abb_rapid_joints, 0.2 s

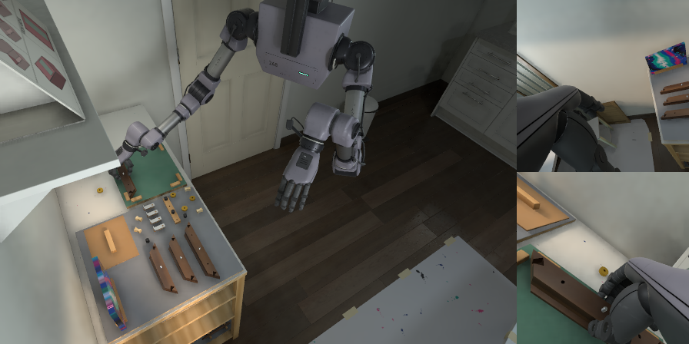R joints 10 25 60 8 -36 28, 495 -545 38, 3 -1 -100, 87 -50 3, 27, tips 15 24 124, 22 67 125, 5 67 125, -12 43 56, -28 40 51. L joints 35 16 118 -162 115 -172, 520 209 436, 0 0 -100, -100 0 0, 96, tips 15 12 123, 26 -105 124, 5 -106 125, -16 -106 122, -40 -102 103. Torso joints 709. Base. Camera 1107 350 1142, -63 -26 -73, -46 88 8
T_ROB_R: MoveAbsJ [9.6,25.1,60.3,8.5,-36.3,28.0], vmax, fine, tool0;
T_ROB_R: g_MoveTo 27.4;
T_ROB_R: Set_thumb [15.0,24.3,124.4];
T_ROB_R: Set_index [22.2,66.7,125.2];
T_ROB_R: Set_middle [5.0,66.6,125.4];
T_ROB_R: Set_ring [-11.8,42.8,55.6];
T_ROB_R: Set_little [-27.7,39.9,51.0];
T_ROB_L: MoveAbsJ [35.0,16.2,118.3,-162.0,115.1,-171.6], vmax, fine, tool0;
T_ROB_L: g_MoveTo 96.0;
T_ROB_L: Set_thumb [15.0,12.0,123.1];
T_ROB_L: Set_index [25.9,-105.4,124.4];
T_ROB_L: Set_middle [5.0,-106.2,125.3];
T_ROB_L: Set_ring [-16.1,-106.3,121.7];
T_ROB_L: Set_little [-39.7,-102.0,103.2];
Set_torso [709.4];
Set_base [0.0,0.0,0.0];

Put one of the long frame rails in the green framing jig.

T_ROB_R: MoveAbsJ [9.6,25.1,60.3,8.4,-36.3,28.2], vmax, fine, tool0;
T_ROB_R: g_MoveTo 28.9;
T_ROB_R: Set_thumb [15.1,24.5,124.1];
T_ROB_R: Set_index [22.3,68.5,125.3];
T_ROB_R: Set_middle [5.0,67.2,124.9];
T_ROB_R: Set_ring [-11.6,42.4,56.0];
T_ROB_R: Set_little [-27.3,39.5,51.8];
Set_base [0.1,0.0,0.0];
